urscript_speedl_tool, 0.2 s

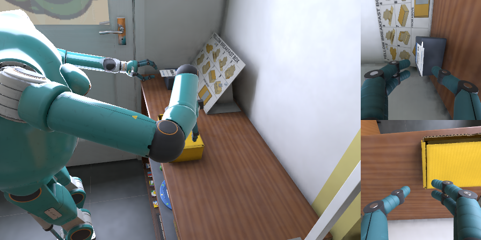R 92 618 735, 17 98 4, -23 0 97, 39, tips 0 -29 145, 12 27 146, -12 27 146. L -93 684 1304, 95 21 23, -20 98 -5, 40, tips 0 29 146, 12 -28 146, -12 -28 146. Base. Camera 1533, 5 61 79, 100 -8 0

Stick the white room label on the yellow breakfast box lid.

speedl(in_tool([0.000, 0.000, 0.000, 0.00, 0.00, 0.00]), a=5) # right
rq_move(175) # right
set_thumb([0.000, 0.000, 0.000]) # right
set_index([0.000, 0.000, 0.000]) # right
set_middle([0.000, 0.000, 0.000]) # right
speedl(in_tool([0.001, 0.000, 0.014, 0.01, -0.01, -0.01]), a=5) # left
rq_move(174) # left
set_thumb([0.000, 0.000, 0.000]) # left
set_index([0.000, 0.000, 0.000]) # left
set_middle([0.000, 0.000, 0.000]) # left
set_base([0.000, 0.000, 0.00])
